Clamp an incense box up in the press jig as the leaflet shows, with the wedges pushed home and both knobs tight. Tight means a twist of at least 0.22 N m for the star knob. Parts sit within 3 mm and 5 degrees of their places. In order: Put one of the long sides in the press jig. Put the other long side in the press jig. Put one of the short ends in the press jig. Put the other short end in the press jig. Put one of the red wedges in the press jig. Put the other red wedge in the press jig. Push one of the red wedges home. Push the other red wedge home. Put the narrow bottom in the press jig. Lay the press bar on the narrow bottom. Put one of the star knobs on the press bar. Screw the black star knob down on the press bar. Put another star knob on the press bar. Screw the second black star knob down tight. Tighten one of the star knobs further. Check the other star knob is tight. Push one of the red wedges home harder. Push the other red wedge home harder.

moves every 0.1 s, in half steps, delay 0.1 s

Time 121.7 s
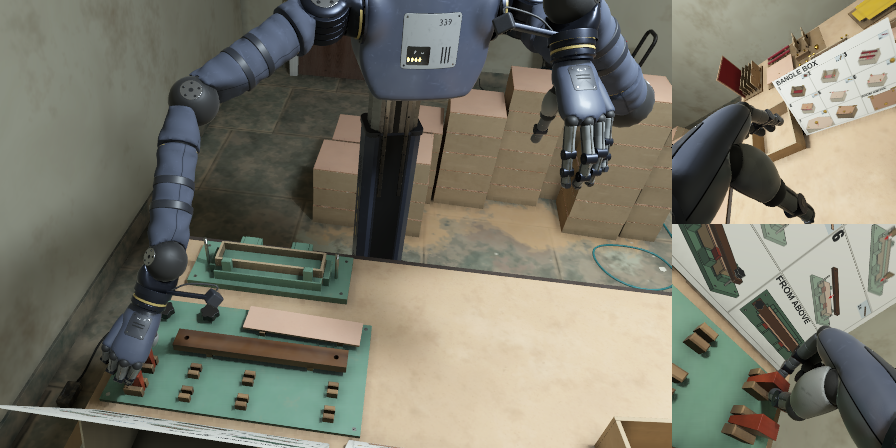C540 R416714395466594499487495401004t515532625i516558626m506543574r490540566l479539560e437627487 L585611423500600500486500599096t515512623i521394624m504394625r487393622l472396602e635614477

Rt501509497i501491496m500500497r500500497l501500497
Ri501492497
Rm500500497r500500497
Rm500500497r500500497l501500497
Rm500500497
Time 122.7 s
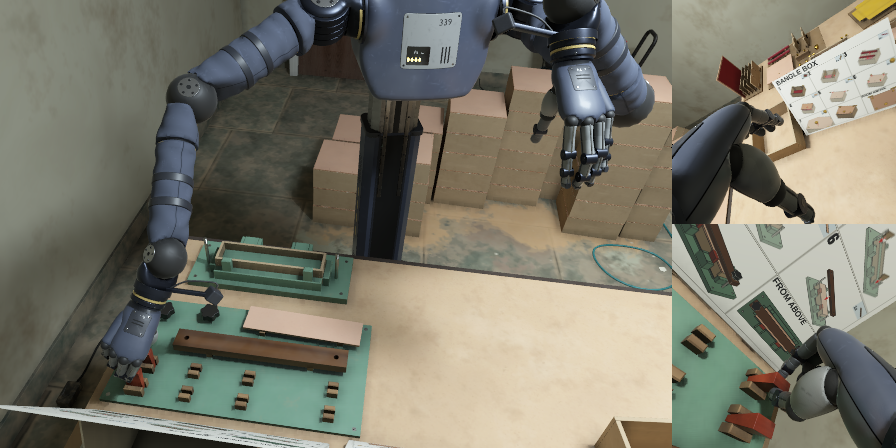C540 R415712395466594499487495401003t515533624i516557625m506544567r490541559l479539553e436626488 L585611423500600500486500599096t515512623i521394624m504394625r487393622l472396602e635614477

R502476501m500500497r500501498
R499474502l500501499
R500470500
R499466502m500501499r500501499
R502462505
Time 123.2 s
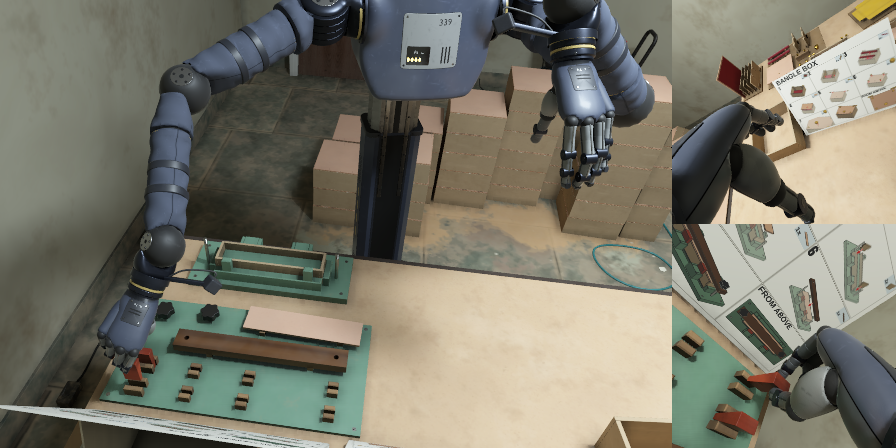C540 R416705395466594499487494401003t515533624i516557625m506544564r490542557l479541551e433622490 L585611423500600500486500599096t515512623i521394624m504394625r487393622l472396602e635614477

R508460511m500501499l500501499
R519462520
R530468533
R542480544
R549492552
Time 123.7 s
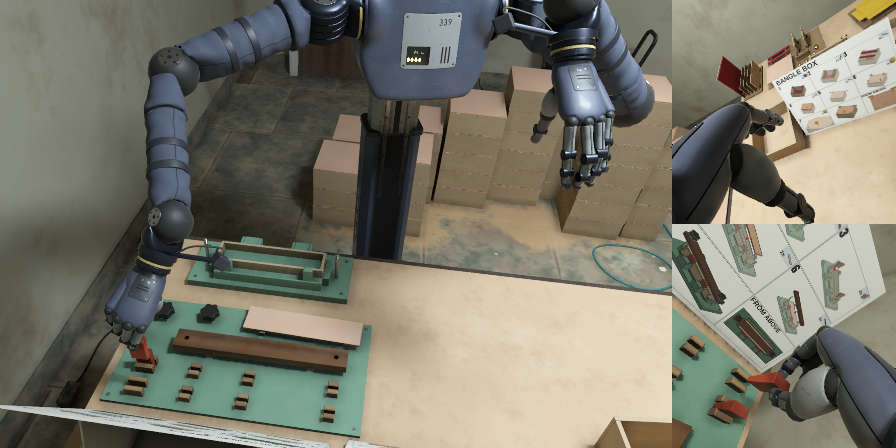C540 R421696401466594499487494401003t515533624i516557625m506545563r490543556l478542551e427617496 L585611423500600500486500599096t515512623i521394624m504394625r487393622l472396602e635614477

R553498557
R554500560502502501500
R554500560
R553498557
R553498557500500500500
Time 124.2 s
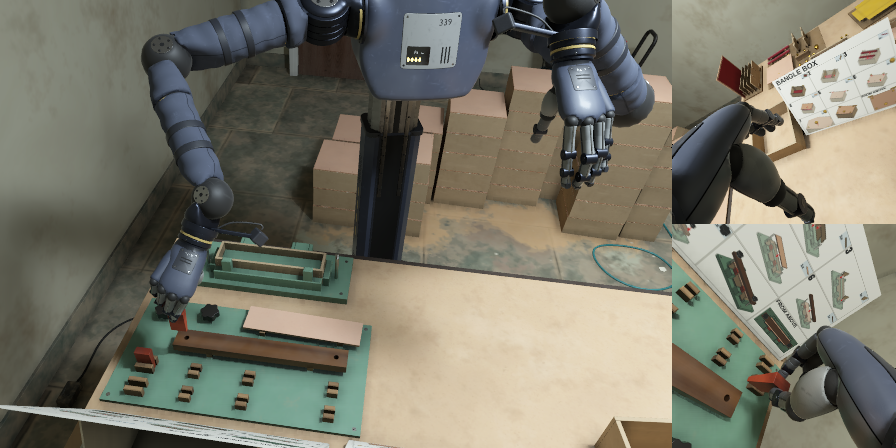C540 R435695416465594500486494401003t515533624i516557625m506545563r490543556l478542551e422614504 L585611423500600500486500599096t515512623i521394624m504394625r487393622l472396602e635614477

R555498558e493490512
R554496560
R553496561502502501500
R553500561
R553500557
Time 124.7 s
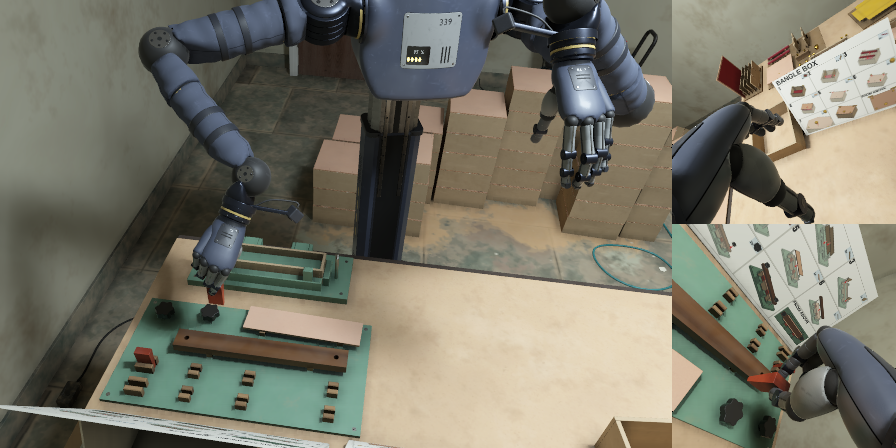C540 R450694432465594499485494401003t515533624i516557625m506545563r490543556l478542551e420612508 L585611423500600500486500599096t515512623i521394624m504394625r487393622l472396602e635614477

R553500557
R552500559500502500500
R554500560
R554498560
R554498560
